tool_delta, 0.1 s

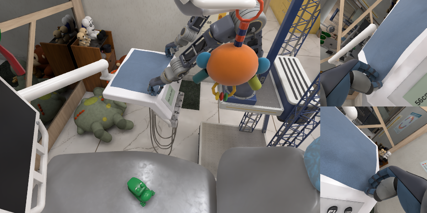R 65 720 1112, -3 100 2, -75 -4 66, 13, tips 13 28 104, 17 53 105, 3 53 105, -11 54 102. L -18 720 780, -4 100 0, 97 4 -24, 12, tips 12 -28 104, 17 -53 106, 3 -53 105, -10 -53 103. Camera 1752, 0 73 68, 100 0 0

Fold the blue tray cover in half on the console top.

R494489504485500500502t499498501i500500500m499500500 L499514505515500500503t500503501i500500500m500500500r500499500
